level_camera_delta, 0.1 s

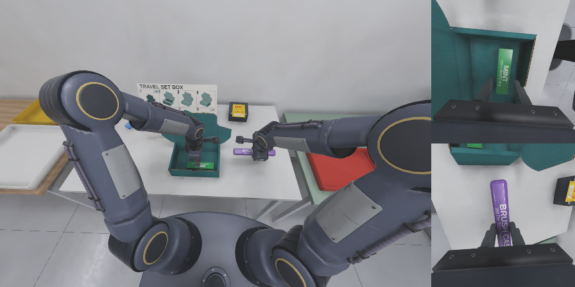R 175 571 375, 1 94 34, 4 -34 94, 29. L -83 624 367, 0 100 0, -4 0 -100, 45. Base. Camera 710, 0 80 59, 100 0 0

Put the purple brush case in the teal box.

R500500500500500500490 L499489500500500500500
